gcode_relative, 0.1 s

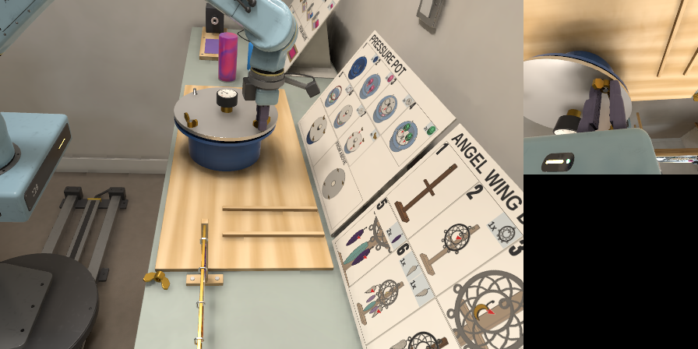R 657 -24 134, 0 0 -100, 13 -99 0, 14. Base. Camera 565 -737 549, 11 79 -60, 99 -8 8

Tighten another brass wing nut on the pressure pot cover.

G91 G1 X-0.5 Y0.0 Z0.5 A0.0 B0.0 C-4.0 S0.0
